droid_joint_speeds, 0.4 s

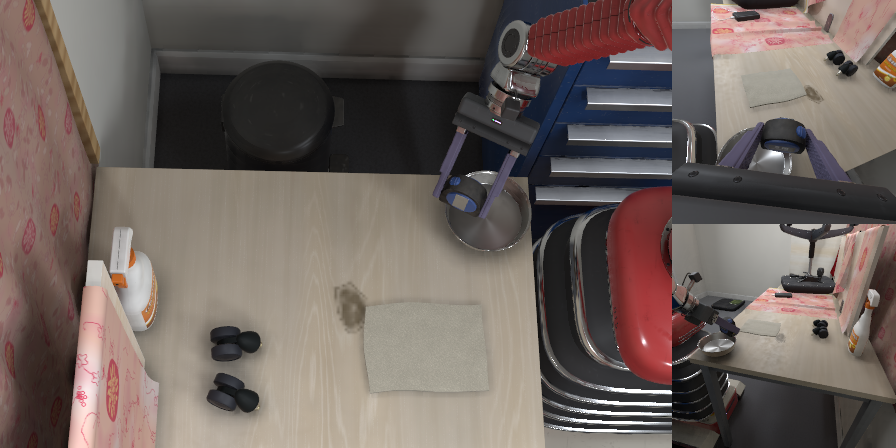R joints 36 20 129 56 58 -144, 441 -74 114, 31 64 -71, 91 -42 1, 72. Camera 723 661 1800, -4 -38 -93, -100 -1 5

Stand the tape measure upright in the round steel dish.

[0.13, 0.10, 0.13, -0.14, -0.01, -0.33, 0.52]
